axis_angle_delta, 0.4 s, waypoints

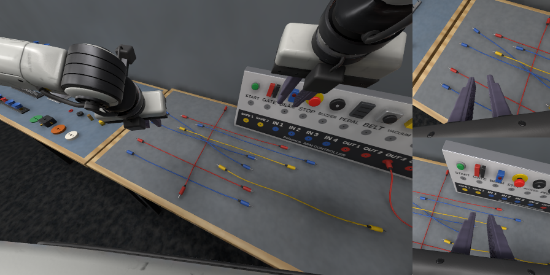R 452 -154 309, 53 -13 -84, -24 -97 0, 24. L 453 203 196, 53 14 -84, 25 -97 0, 24. Base. Head 6 50. Camera 148 7 508, 65 7 -76, 10 -99 0

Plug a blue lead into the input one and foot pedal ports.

right position: 0.0 0.1 0.0; rotation: 0.01 -0.17 0.98 0.9
left position: -0.1 0.0 0.0; rotation: -0.93 -0.32 0.16 0.9
base: 2.0 -0.1 -5.6
